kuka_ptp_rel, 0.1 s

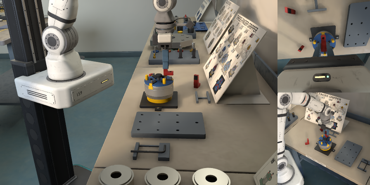R joints -15 16 119 0 44 -11, 480 115 146, 0 0 -100, 45 -89 0, 17. Torso joints 524. Base. Camera 981 -771 468, -53 75 -39, 83 56 -5

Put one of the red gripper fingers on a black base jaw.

GRIP(7.5)
